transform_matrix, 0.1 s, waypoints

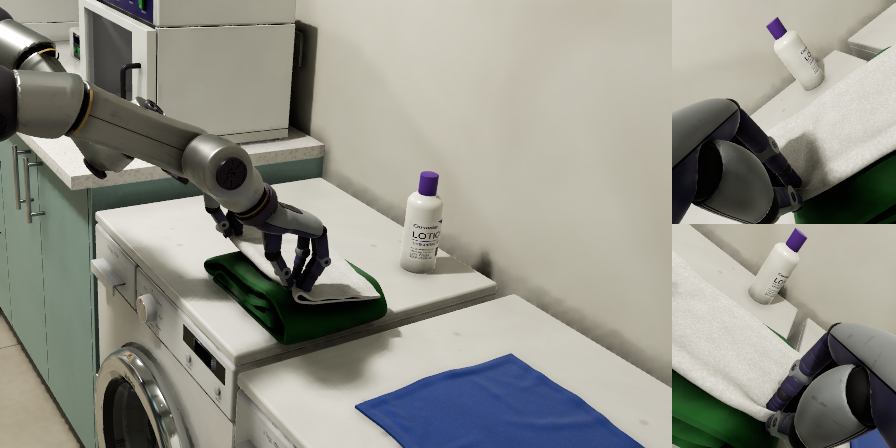R 691 -244 101, 11 2 -99, 97 23 11, 0, tips 16 43 137, 23 58 138, 6 58 137, -12 58 134. L 646 -38 98, 19 5 -98, -95 -23 -20, 0, tips 17 -43 137, 23 -59 139, 5 -58 138, -12 -58 134. Camera 305 -1315 684, 35 85 -39, 93 -35 9
right matrix: -0.230 0.967 0.112 0.691 0.973 0.229 0.023 -0.244 -0.003 0.114 -0.993 0.101; gripper: 0.000; thumb: 0.016 0.043 0.137; index: 0.023 0.058 0.138; middle: 0.006 0.058 0.137; ring: -0.012 0.058 0.134
left matrix: 0.238 -0.952 0.191 0.646 -0.971 -0.232 0.053 -0.038 -0.006 -0.199 -0.980 0.098; gripper: 0.000; thumb: 0.017 -0.043 0.137; index: 0.023 -0.059 0.139; middle: 0.005 -0.058 0.138; ring: -0.012 -0.058 0.134

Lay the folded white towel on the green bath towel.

right matrix: -0.229 0.966 0.120 0.691 0.973 0.227 0.028 -0.244 0.000 0.123 -0.992 0.101; gripper: 0.025; thumb: 0.016 0.028 0.136; index: 0.025 0.075 0.138; middle: 0.005 0.073 0.137; ring: -0.014 0.075 0.134
left matrix: 0.238 -0.952 0.191 0.647 -0.971 -0.232 0.053 -0.038 -0.007 -0.198 -0.980 0.098; gripper: 0.026; thumb: 0.017 -0.028 0.137; index: 0.025 -0.077 0.139; middle: 0.005 -0.074 0.138; ring: -0.014 -0.075 0.134
